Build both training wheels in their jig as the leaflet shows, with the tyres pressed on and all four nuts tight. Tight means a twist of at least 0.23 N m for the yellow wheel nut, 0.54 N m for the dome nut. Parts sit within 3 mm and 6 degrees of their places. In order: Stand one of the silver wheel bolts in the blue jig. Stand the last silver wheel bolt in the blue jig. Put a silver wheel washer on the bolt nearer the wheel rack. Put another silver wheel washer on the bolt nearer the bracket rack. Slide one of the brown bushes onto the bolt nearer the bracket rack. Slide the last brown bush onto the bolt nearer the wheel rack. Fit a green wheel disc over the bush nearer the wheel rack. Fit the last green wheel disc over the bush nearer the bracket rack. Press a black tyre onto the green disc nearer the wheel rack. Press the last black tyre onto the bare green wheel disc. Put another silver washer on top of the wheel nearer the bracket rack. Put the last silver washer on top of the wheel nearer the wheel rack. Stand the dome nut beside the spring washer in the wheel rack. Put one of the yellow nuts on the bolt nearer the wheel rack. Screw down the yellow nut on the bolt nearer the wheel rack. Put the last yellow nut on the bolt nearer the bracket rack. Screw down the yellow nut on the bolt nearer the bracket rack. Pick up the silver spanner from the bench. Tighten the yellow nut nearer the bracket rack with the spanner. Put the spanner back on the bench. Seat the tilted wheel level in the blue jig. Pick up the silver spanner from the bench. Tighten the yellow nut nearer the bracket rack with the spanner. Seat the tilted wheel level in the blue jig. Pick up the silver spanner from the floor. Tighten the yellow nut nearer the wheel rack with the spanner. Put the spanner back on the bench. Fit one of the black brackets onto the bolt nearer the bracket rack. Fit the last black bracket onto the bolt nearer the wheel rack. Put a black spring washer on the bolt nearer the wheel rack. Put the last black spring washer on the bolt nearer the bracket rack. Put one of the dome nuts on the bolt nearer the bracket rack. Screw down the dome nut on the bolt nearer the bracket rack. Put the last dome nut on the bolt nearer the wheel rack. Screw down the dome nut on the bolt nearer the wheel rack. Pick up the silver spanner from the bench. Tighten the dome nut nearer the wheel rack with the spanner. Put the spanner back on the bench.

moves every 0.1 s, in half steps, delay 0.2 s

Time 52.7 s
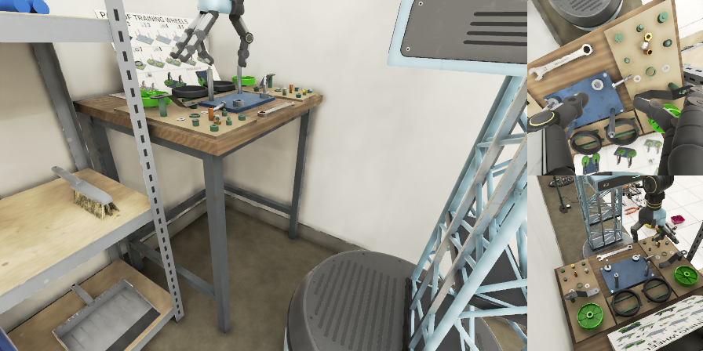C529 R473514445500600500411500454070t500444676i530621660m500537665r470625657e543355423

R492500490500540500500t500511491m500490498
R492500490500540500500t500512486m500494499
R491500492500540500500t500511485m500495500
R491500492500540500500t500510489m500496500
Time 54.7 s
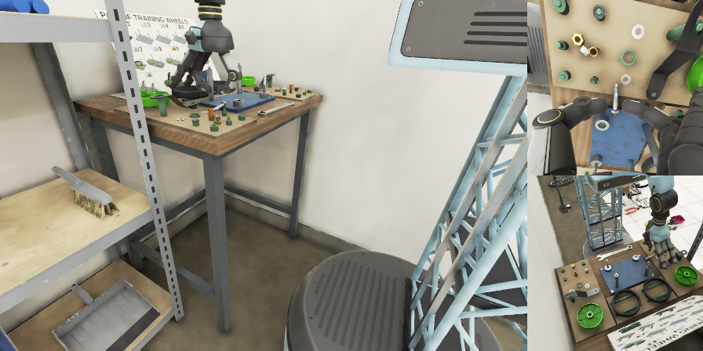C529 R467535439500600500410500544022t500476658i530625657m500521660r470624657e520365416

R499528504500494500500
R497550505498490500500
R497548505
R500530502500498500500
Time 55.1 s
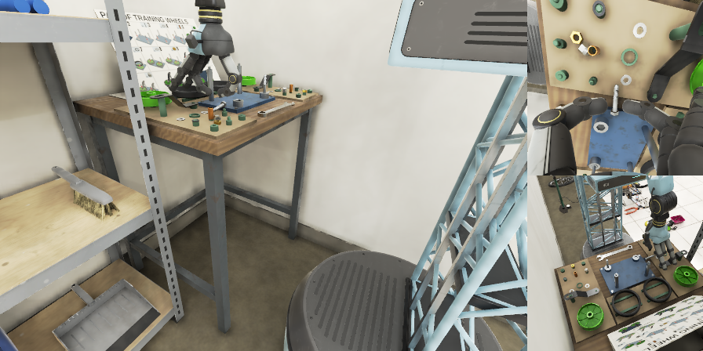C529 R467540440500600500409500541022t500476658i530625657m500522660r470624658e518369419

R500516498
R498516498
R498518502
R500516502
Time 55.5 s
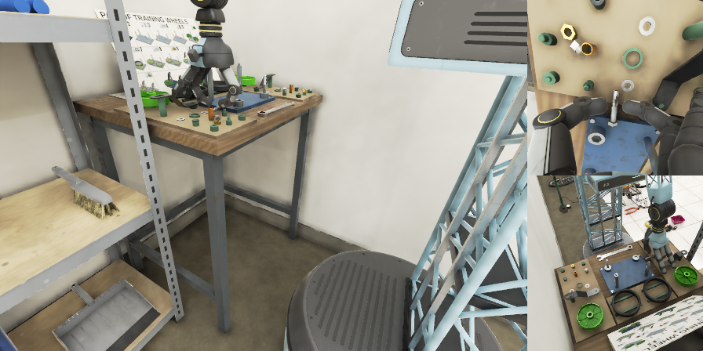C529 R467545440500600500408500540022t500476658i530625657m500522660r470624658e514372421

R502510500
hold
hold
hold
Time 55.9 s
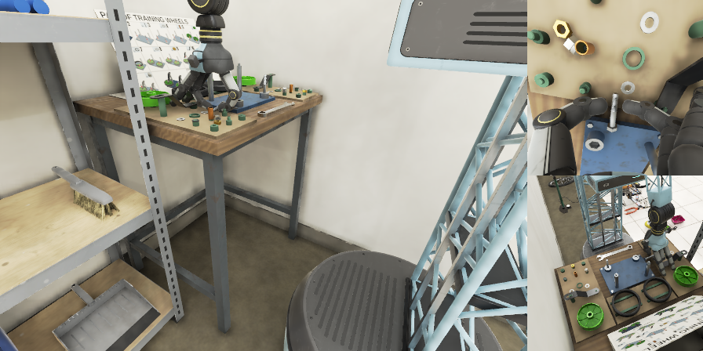C529 R467548440500600500408500540022t500476658i530625657m500522660r470624658e513374421

hold
Rt500504500m500497500r500501499
Rt500505500m500495500
Rt500505500
Rt500504500m500495500
Rt500503500m500495500
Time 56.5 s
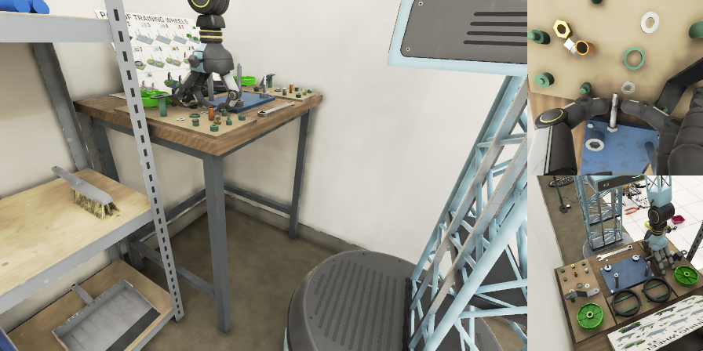C529 R467547440500600500408500540015t500480658i530625657m500518660r470623659e513374421

Rt500503500m500495500
Rt500504499m500495500
Rt500504499m500495500
Rt500504499m500495500
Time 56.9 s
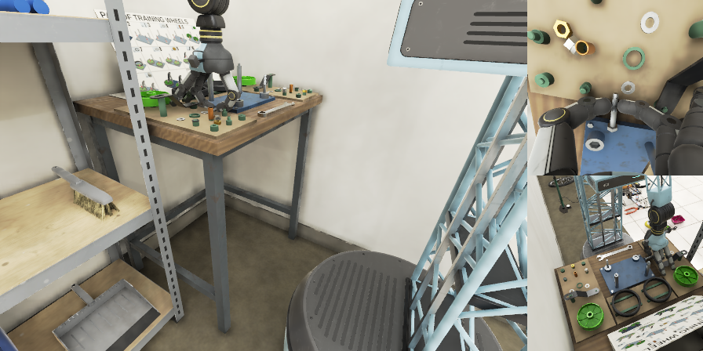C529 R467547440500600500408500540006t500483658i530625657m500512660r470623659e513374421

Rt500500499i500499501m500499499
Rt500501499i500496504m500497498r500499501
Ri500493506m500497497r500496504
R500496500t500503499i500492507m500496498r500494505
R500488500i500494505r500494505
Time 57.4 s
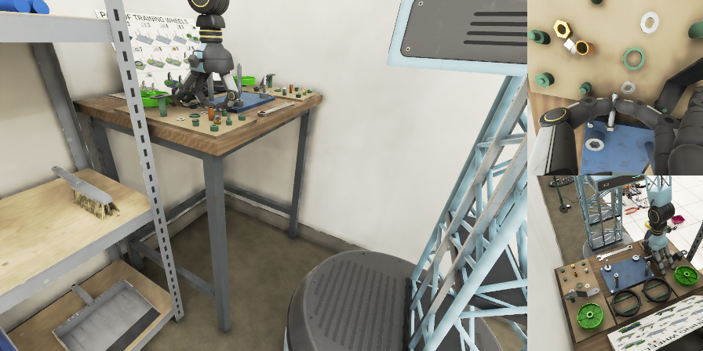C529 R467547440500600500408500540003t500484658i530622660m500511660r470621660e513374421

R500482500i500497502r500495504
R500480500t500502499
R500480500i500499501
R500480500i500497502
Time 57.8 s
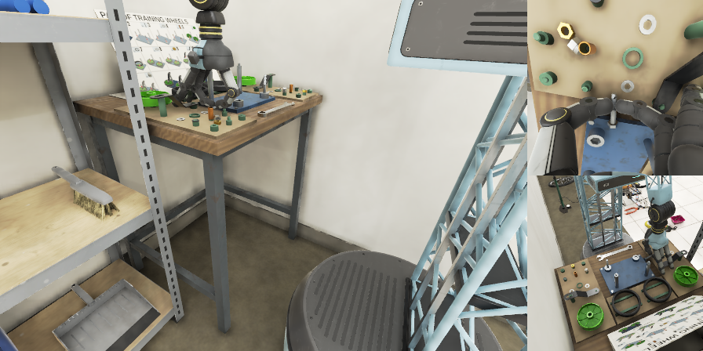C529 R467545440500600500408500540002t500485658i530614666m500510660r470615665e515372420

R500480500
R500480500
R500476500i500498501e518486500
R500470500i500497502
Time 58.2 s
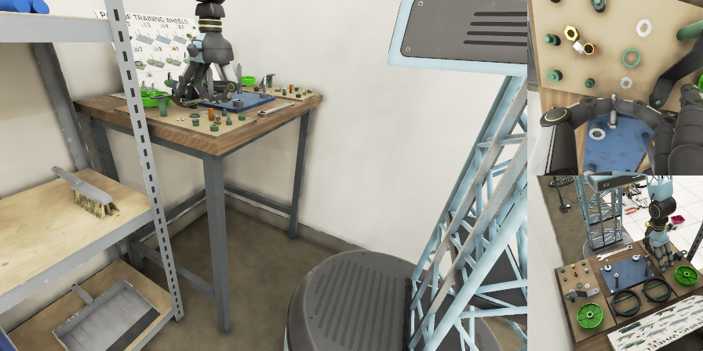C529 R467541440500600500408500540002t500485658i530611668m500510660r470614666e517369419

R500466500
R500466500i500497502
R500466500
R500466500
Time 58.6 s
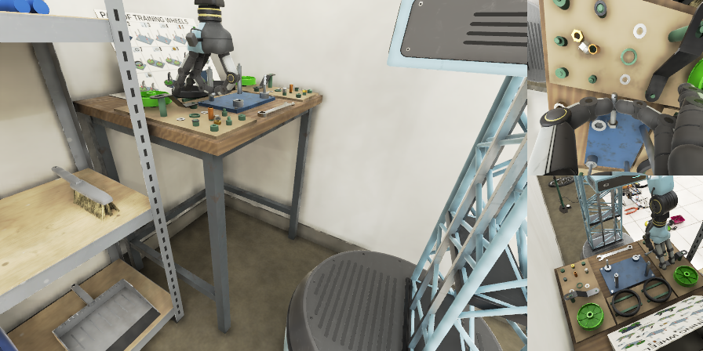C529 R466534440500600500408500540002t500485658i530609669m500510660r470614666e522365418

R500472500
R500484500
hold
hold
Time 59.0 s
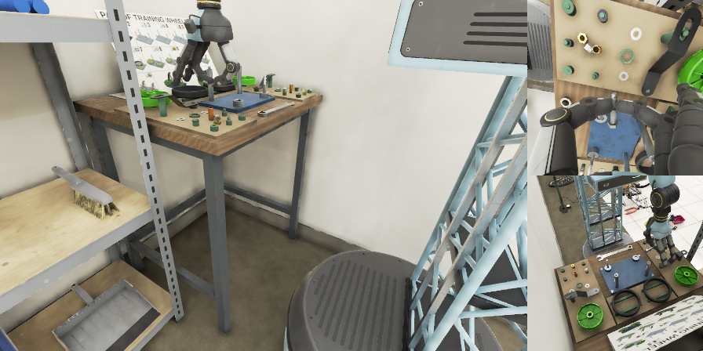C529 R467529440500600500408500540002t500485658i530607670m500510660r470614666e525362417

hold
R514480503491508504500i500499500m500496498r500499501e530488512
R529460506484514509500i500498501m500495498r500498501e559474520
R539448510479518512500t500503499i500497501e575468521
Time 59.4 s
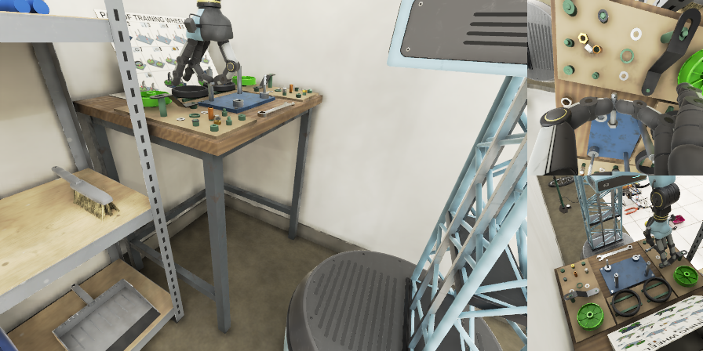C529 R467528440499600498409500541002t500485658i530607670m500510660r470614666e526362417

R540448506477518512500i500495502r500498501e574470519
R535450507477520512500i500495503r500501499e572474517
R537454508477520514500t500503498
R533472511476522516500
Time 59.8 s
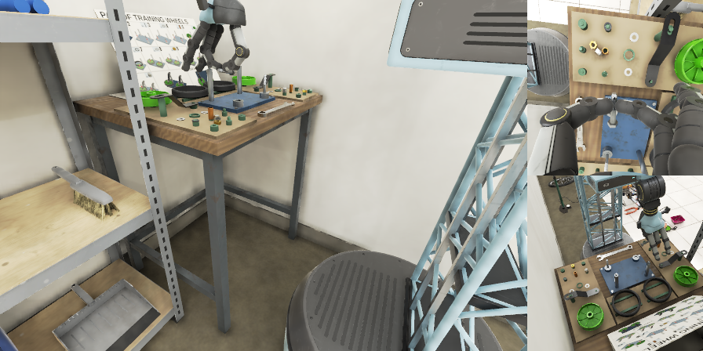C529 R474518441490598485415500553002t500485658i530602672m500510660r470607671e541355420

R522490511474524517500e563504551
R516500511474524519500e552512553
R514500511475524522500
R514500511477526522500e557516552
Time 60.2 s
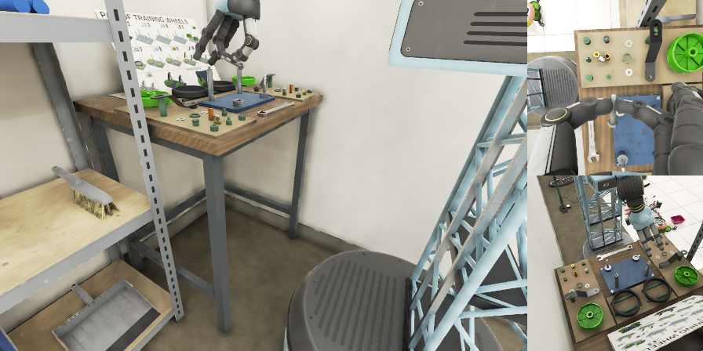C529 R479514443476593472424500565002t500485658i530601674m500510660r470606672e553355429

R516502511479526522500e555516550
R516504511481526523500e554518548
R516504509481526525500
R516504509481526525500e569528555
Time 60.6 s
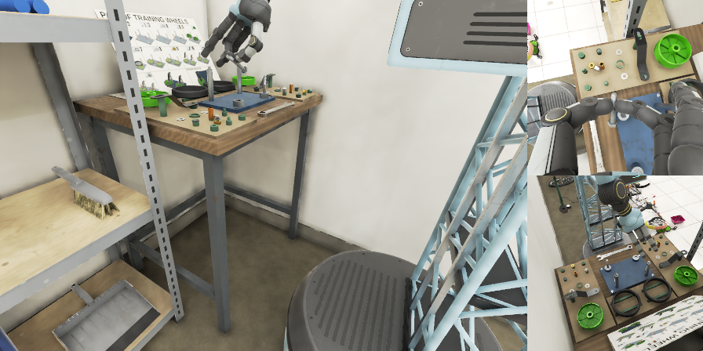C529 R481514445457584465437500578001t500485658i530601674m500510660r470606672e564358438

R516502511482526527500
R515502507484524527500
R519502508486524528500e597550564
R518502510486526528500
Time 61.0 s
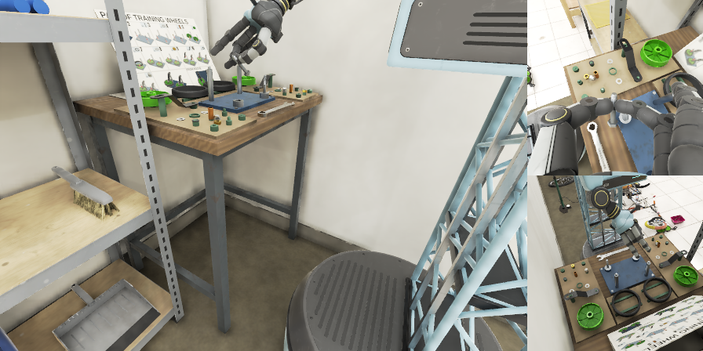C529 R484514446438570465451500587001t500485658i530601674m500510660r470606672e579364450

R515504507488526528500
R515504507490526529500
R517502507490524529500
R515502505490524531500
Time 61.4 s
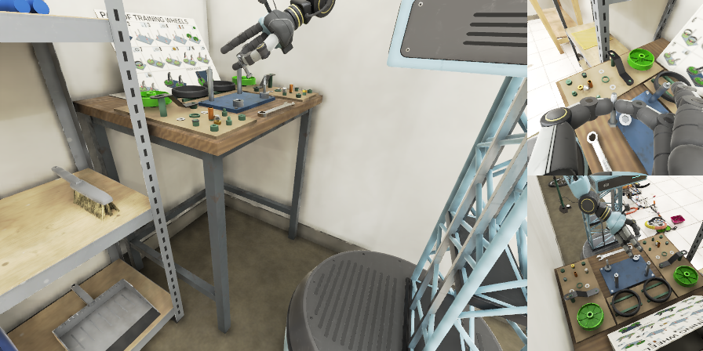C529 R487515449421554473468500595001t500485658i530601674m500510660r470606672e599377462

R513502505492524529500
R507502504496516520500
hold
hold
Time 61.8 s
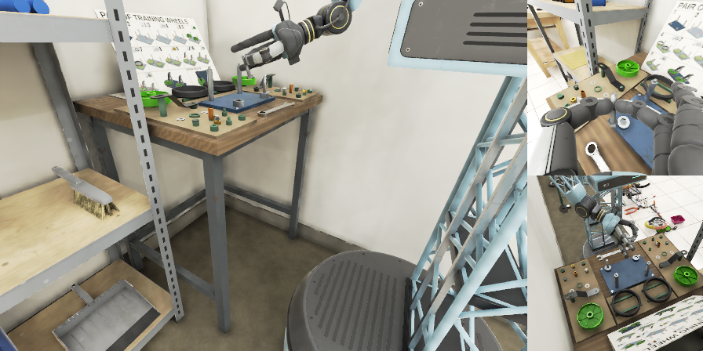C529 R489515450409538483482500598001t500485658i530601674m500510660r470606672e614391470

hold
R502500500
Re490492498
Re468480496
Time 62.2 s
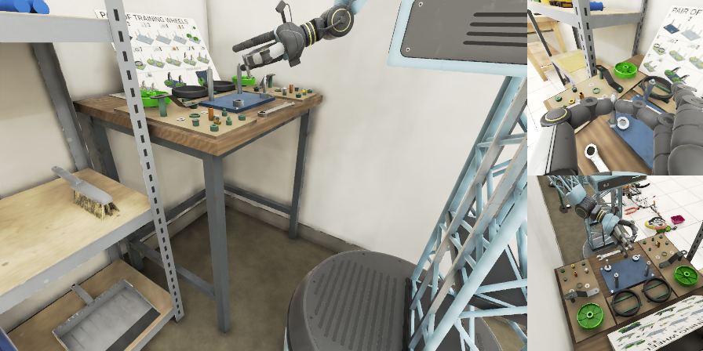C529 R489515450409537484482500598001t500485658i530601674m500510660r470606672e614392470

Re451470492
Re445468489
Re444470487
Re446472487
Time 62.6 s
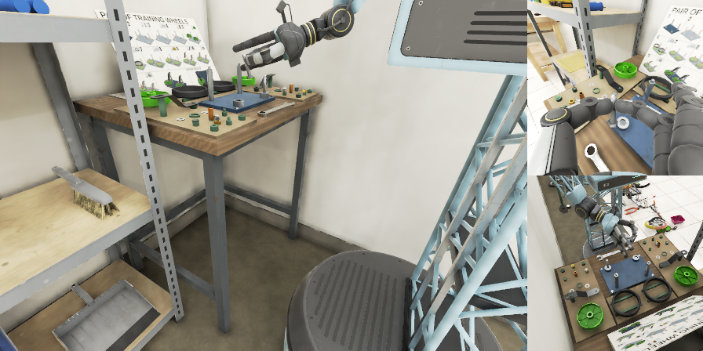C529 R489515450409537484482500598001t500485658i530601674m500510660r470606672e606387469

Re446474487
Re445476489
R500500500500502500500e446478487
Re446480487
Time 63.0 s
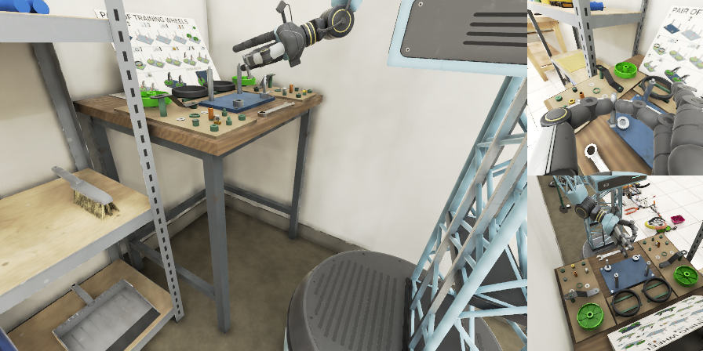C529 R489515450409537483482500598001t500485658i530601674m500510660r470606672e595381466

Re448482485
Re448482485
Re460488488
hold
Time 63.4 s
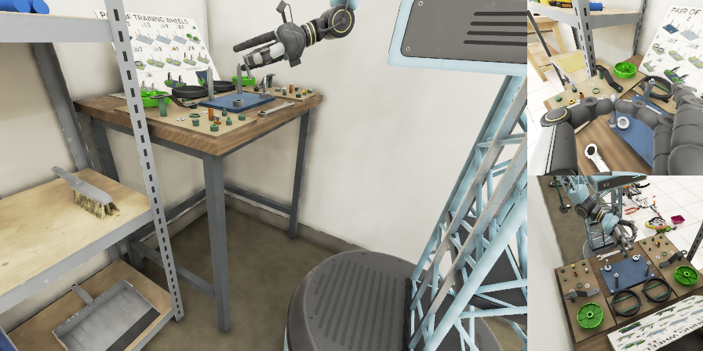C529 R489515450409537484483500599001t500485658i530601674m500510660r470606672e585378464

hold
hold
hold
Re477494493
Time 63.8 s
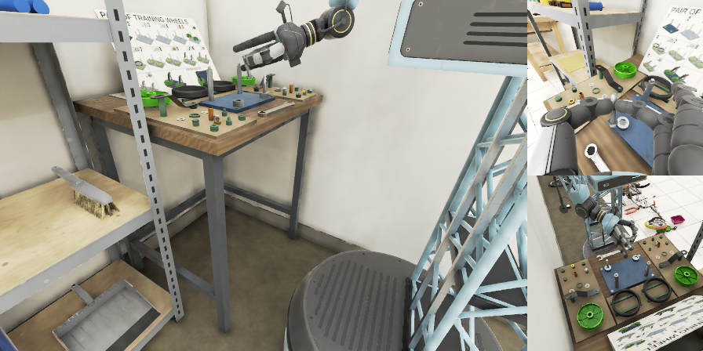C529 R489515450409537484483500599001t500485658i530601674m500510660r470606672e582377463

Re462490488
Re456490487
Re462492488
hold
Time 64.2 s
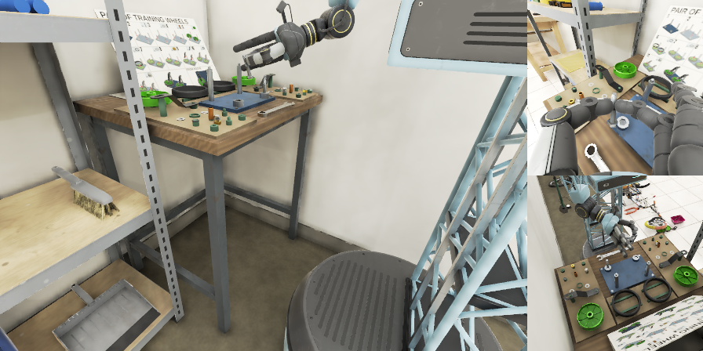C529 R489515450409537484483500599001t500485658i530601674m500510660r470606672e576376461

hold
hold
R493510507498508510500
R485522511498518520500
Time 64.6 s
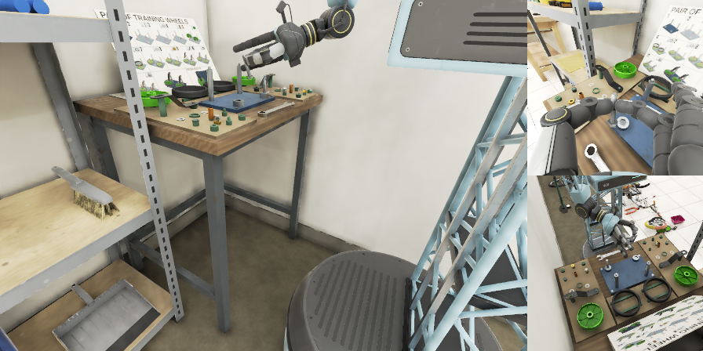C529 R489515450409537484483500599001t500485658i530601674m500510660r470606672e574375460

R484532517497524526500
R487530516498526528500
R485530513500526529500
R485530513501524525500
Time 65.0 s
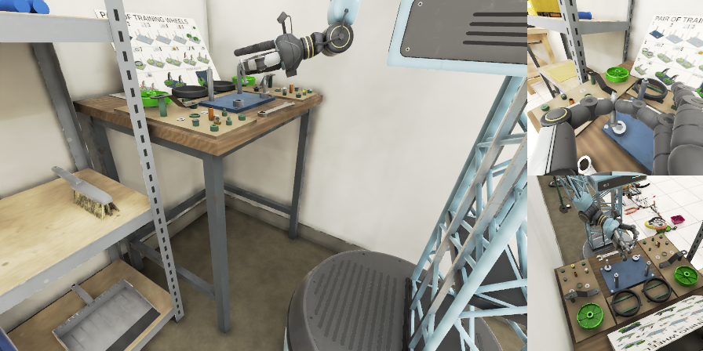C529 R486519453403522497497500600001t500485658i530601674m500510660r470606672e575392473

R490532510500516518500
R495532505500508510500
R498532502501502506500t500502499i500499500m500495497
R498530502501500506500
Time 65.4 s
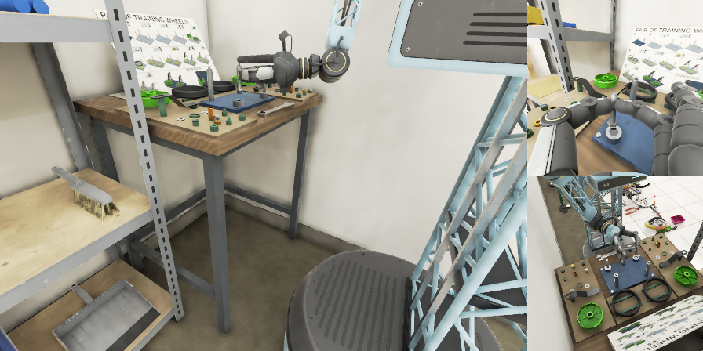C529 R484525455401510508508500600001t500485658i530601674m500510660r470606672e576411483

R498518500
hold
hold
hold
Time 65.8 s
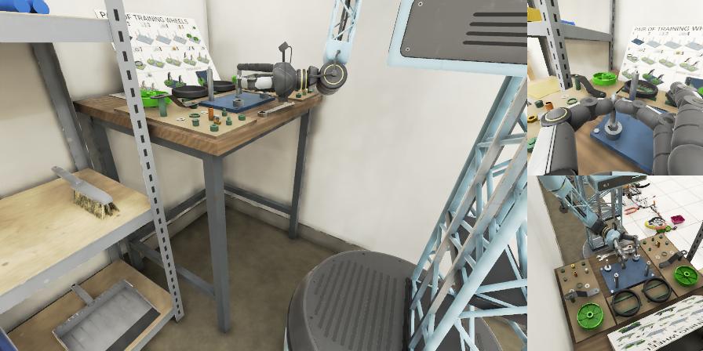C529 R483529456401507508508500600001t500485658i530599674m500510660r470606672e576417486

hold
R500502500
R500506502
hold
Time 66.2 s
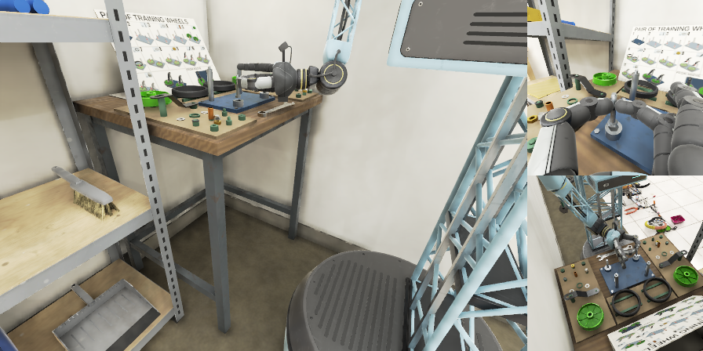C529 R483529456401507508508500600001t500485658i530600674m500510660r470606672e576417486

R500506502
R500504500
R500506500
R502504500
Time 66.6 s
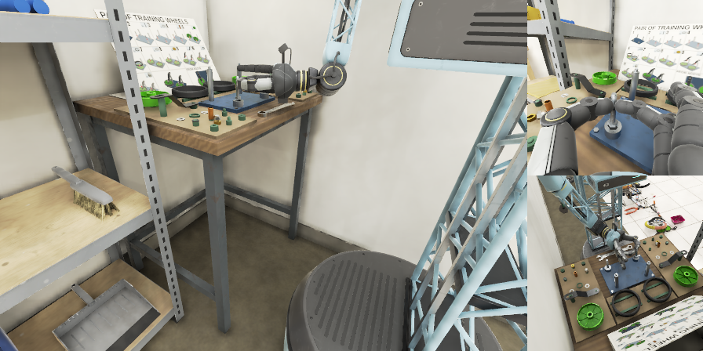C529 R483531456401507508508500600001t500485658i530600674m500510660r470606672e576419486

R502504500
R500504500
R498506500
hold
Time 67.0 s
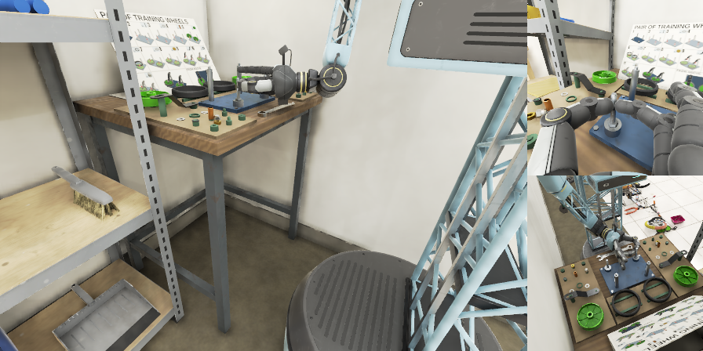C529 R483532456401507508508500600001t500485658i530600674m500510660r470606672e576420486

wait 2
R500500500
R500502500
hold
R500502500
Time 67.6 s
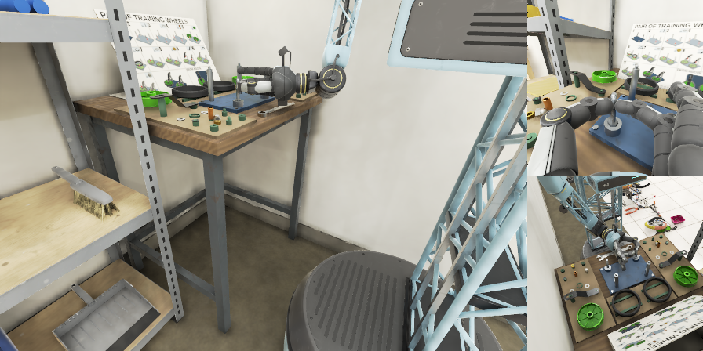C529 R483532456401507508508500600001t500485658i530600674m500510660r470606672e575420487

R500502500
R502504500
hold
hold
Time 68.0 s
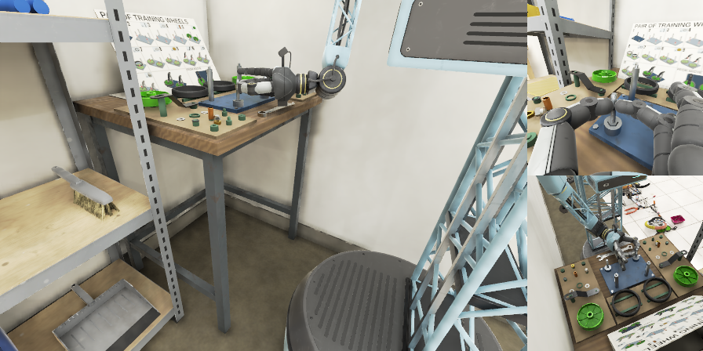C529 R483533456401507508508500600001t500485658i530600674m500510660r470606672e575421487

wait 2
R500500500m500496497r500504497
Rt500501500m500499499r500501499
Rt500499500m500501500r500501500
hold
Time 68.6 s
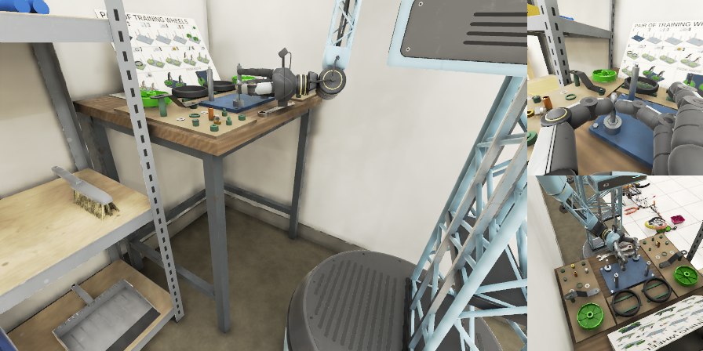C529 R483533456401507508508500600001t500485658i530600674m500510660r470605672e575421487

Rt500498500m500501500
Rt500498500m500502500
Rt500497500i500510494m500505500r500508494
Rt500498500i500516490r500513491
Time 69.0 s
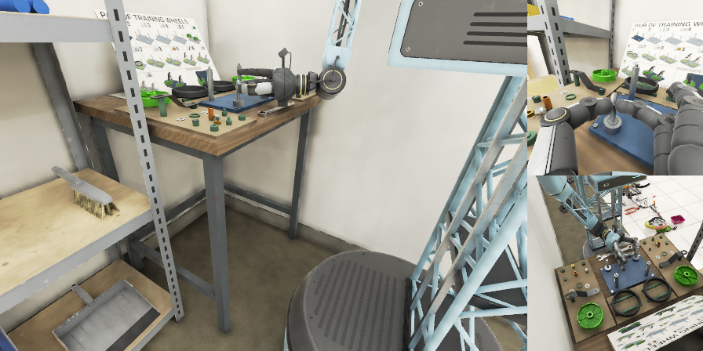C529 R483533456401507508508500600004t500484658i530600674m500511660r470606671e575421487

Rt500499500i500516490r500513491
Ri500513491r500512491
Rt500499500i500510493m500502500r500507494
Rt500496500i500508494m500505500
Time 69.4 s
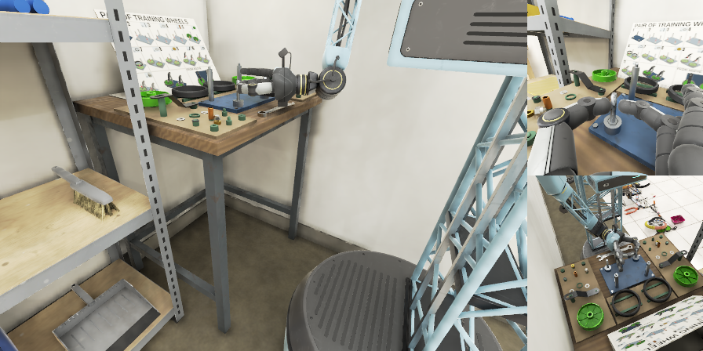C529 R483533456401507508508500600010t500482658i530616664m500515660r470620662e575421487

Rt500492500i500505496m500508500r500503497
Rt500493500i500502498
hold
hold
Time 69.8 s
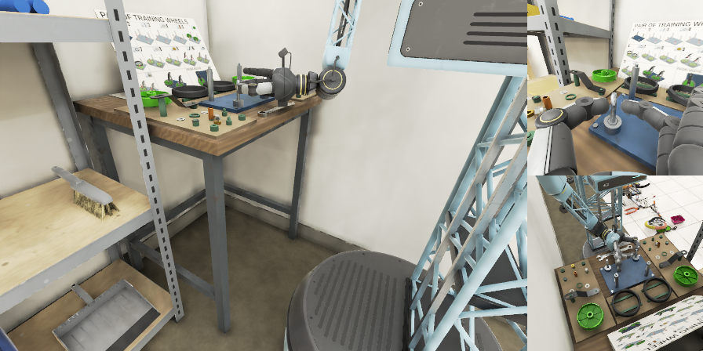C529 R483533456401507508508500600022t500476658i530624658m500522660r470624658e575421487

Ri500503497
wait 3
R507498497
R515496497
R521494498
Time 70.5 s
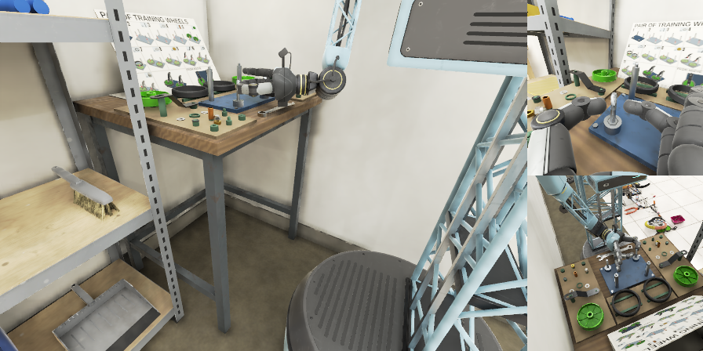C529 R483533456401507508508500600026t500474658i530622659m500523660r470625657e576421487

R518492500500500498500
R513476498500500492500
R508458500499500485500
R506446499498500481500
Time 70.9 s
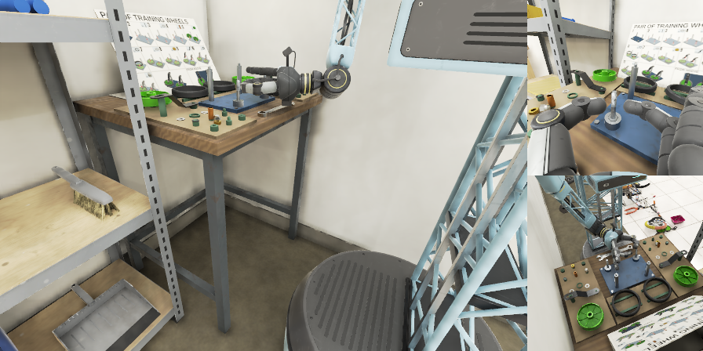C529 R487532456401508508508500600026t500474658i530622659m500523660r470625657e578417486

R507448497498500481500
R504466499498500487500
R502486500
hold
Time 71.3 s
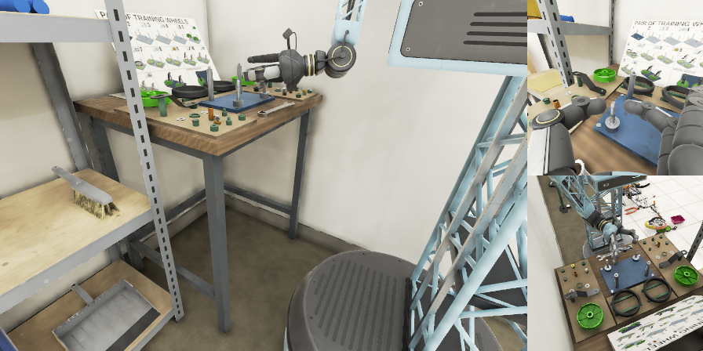C529 R489522456402520508509500600026t500474658i530622659m500523660r470625657e576397476

hold
hold
R493492493498498487500
R486484487499494475500
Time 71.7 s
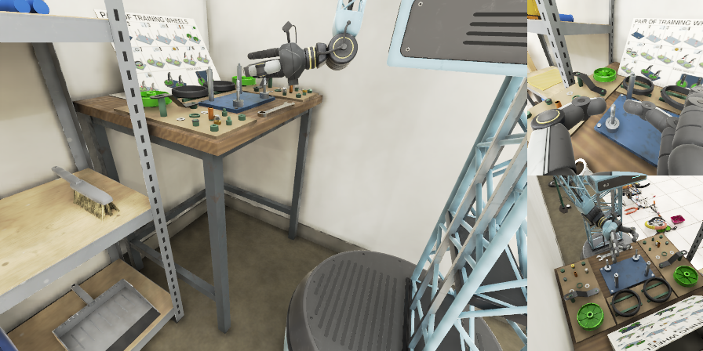C529 R489522456403521508508500600026t500474658i530622659m500523660r470625657e577396476

R482478480498492467500
R482480478499492465500
R482480480499494465500
R482480480499494465500
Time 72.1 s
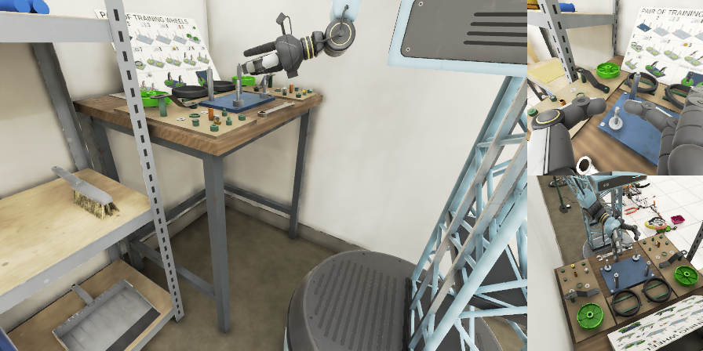C529 R486519453407536504505500600026t500474658i530622659m500523660r470625657e570378462

R481480482499494465500
R483480482501492465500
R481480482501492465500e491436414
R479480482501492465500
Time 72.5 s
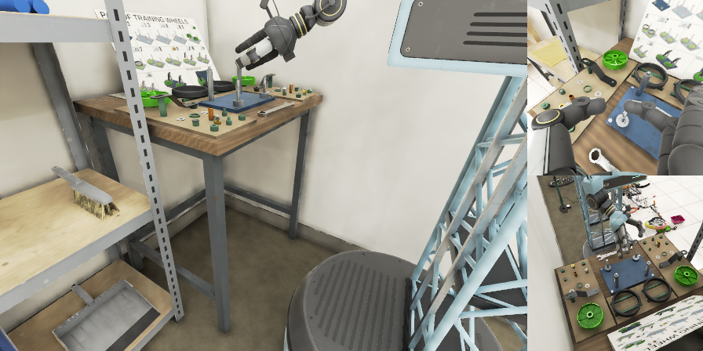C529 R483516449418557500500501600026t500474658i530622659m500523660r470625657e565362444

R475486485501496465500
R471494484501496464500
R472498486502498470500
R479498492502498478500
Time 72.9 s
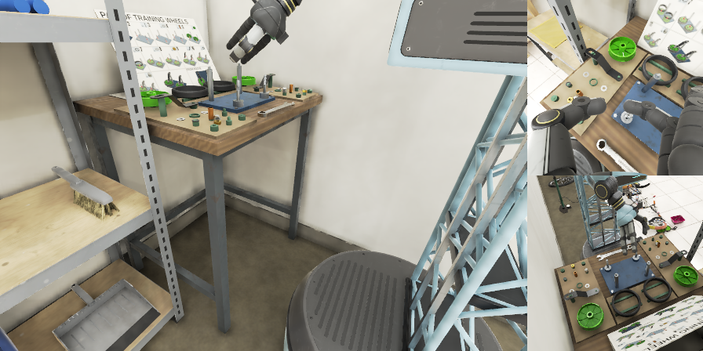C529 R479513445433575497496501600026t500474658i530622659m500523660r470625657e563353430

R486500489500498482500
R486502491500498482500
R485500495501500486500
R484500497502500490500
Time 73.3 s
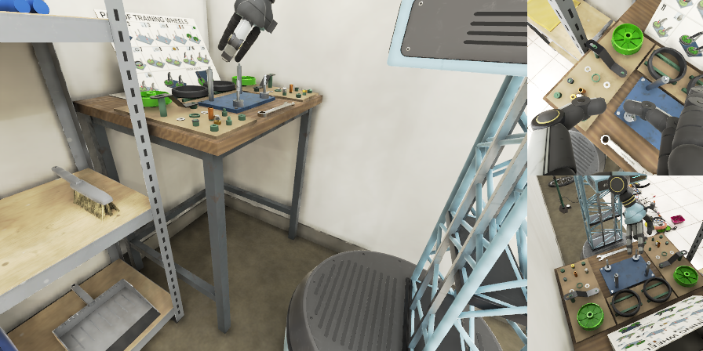C529 R475513443447584497495501600026t500474658i530622659m500523660r470625657e564353430

R487500495502498492500e458490463
R491500494502498490500e454486454
R495500495500500490500e455488452
R493500496500500490500
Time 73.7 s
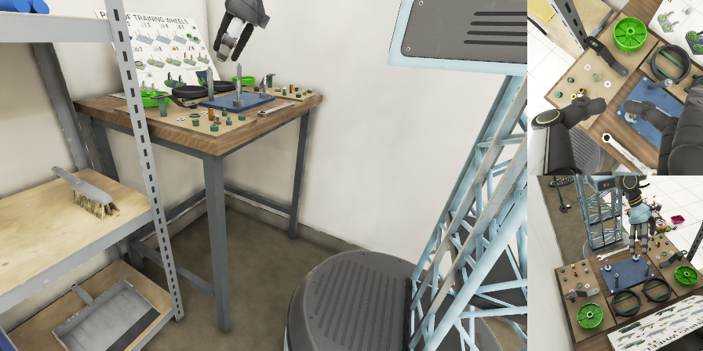C529 R472513442453588497494500600026t500474658i530622659m500523660r470625657e558351425

R491502494500500490500
R491500494502500490500
R491498496502500490500
R489498496500498488500
